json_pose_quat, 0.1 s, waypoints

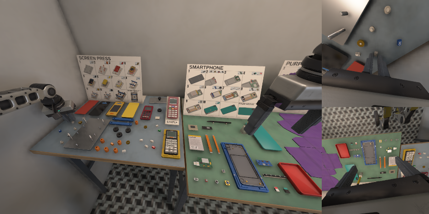R 289 -277 250, 0 0 -100, 0 100 0, 110. L 579 485 26, 23 9 -97, -35 94 0, 14. Base. Camera 127 -3 441, 80 -3 -60, -3 -100 0
{"right": {"position": [0.289, -0.277, 0.250], "rotation": [0.000, 0.000, -1.000, 0.000], "gripper": 0.110}, "left": {"position": [0.579, 0.485, 0.026], "rotation": [0.120, -0.178, 0.976, 0.023], "gripper": 0.014}, "base": [0.000, 0.000, 0.000]}

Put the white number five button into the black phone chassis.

{"left": {"position": [0.578, 0.486, 0.016], "rotation": [0.118, -0.177, 0.977, 0.019]}}
